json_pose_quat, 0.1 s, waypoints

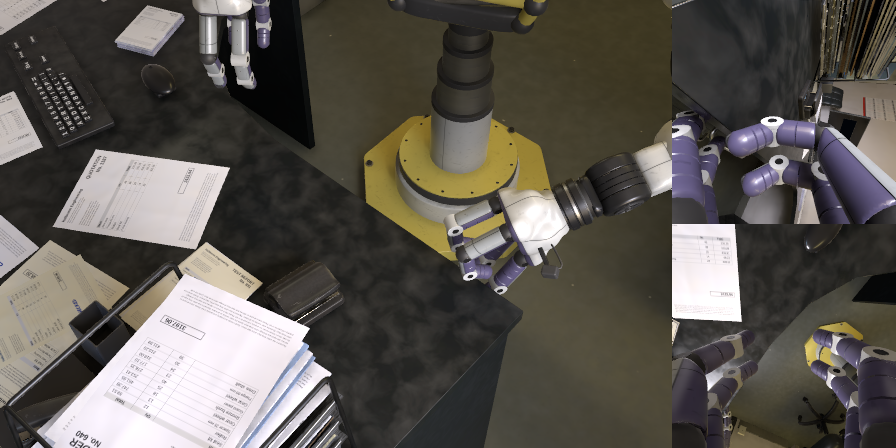R 578 -320 911, 0 -1 -100, -98 -21 0, 95, tips 29 -60 235, 29 60 234, -29 61 235, -29 -60 234. L 830 154 760, 48 -78 -40, 23 -33 92, 64, tips 29 -40 151, 29 -130 229, -29 -117 234, -29 -34 156. Camera 1645 353 1938, -56 -26 -78, -36 93 -6
{"right": {"position": [0.578, -0.320, 0.911], "rotation": [0.002, 0.777, -0.630, 0.003], "gripper": 0.095, "thumb": [0.029, -0.060, 0.235], "index": [0.029, 0.060, 0.234], "middle": [-0.029, 0.061, 0.235], "ring": [-0.029, -0.060, 0.234]}, "left": {"position": [0.830, 0.154, 0.760], "rotation": [0.528, 0.803, 0.236, 0.144], "gripper": 0.064, "thumb": [0.029, -0.040, 0.151], "index": [0.029, -0.130, 0.229], "middle": [-0.029, -0.117, 0.234], "ring": [-0.029, -0.034, 0.156]}}

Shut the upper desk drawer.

{"right": {"position": [0.578, -0.320, 0.910], "rotation": [-0.001, 0.780, -0.626, 0.004], "thumb": [0.029, -0.061, 0.234], "middle": [-0.029, 0.060, 0.235], "ring": [-0.029, -0.060, 0.235]}, "left": {"position": [0.836, 0.151, 0.761], "rotation": [0.537, 0.798, 0.225, 0.153], "gripper": 0.050, "index": [0.029, -0.125, 0.231], "middle": [-0.029, -0.117, 0.235]}}
